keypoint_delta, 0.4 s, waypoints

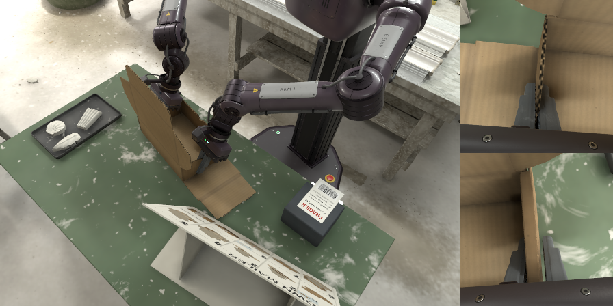R -215 848 761, -35 90 -27, -62 0 79, 14. L -68 851 571, -39 87 -31, -63 0 78, 2. Base. Camera 1690, 2 80 59, 100 -3 0

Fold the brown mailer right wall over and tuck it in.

R507506502490493493490492494 L502502501503500496497500503 B500500500
